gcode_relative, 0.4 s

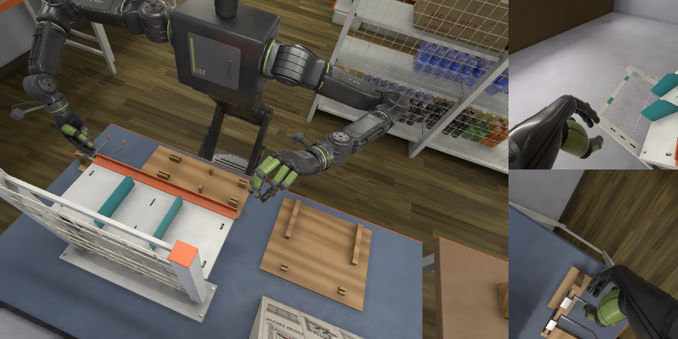R 376 -340 858, 12 86 -49, 0 -50 -87, 21, tips 15 29 125, 24 65 125, 6 65 126, -10 40 66, -21 40 59. L 458 282 1143, 83 -30 -48, -27 53 -80, 22, tips 15 -28 124, 24 -65 126, 6 -65 125, -10 -40 66, -21 -39 59. Base. Camera 734 313 1632, -55 -11 -83, -36 93 11

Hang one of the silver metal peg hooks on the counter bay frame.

T1 G91 G1 X0.7 Y8.9 Z-3.8 A-0.3 B-0.6 C0.5 S20.8
T2 G91 G1 X0.0 Y0.0 Z0.0 A0.0 B0.0 C0.0 S21.7
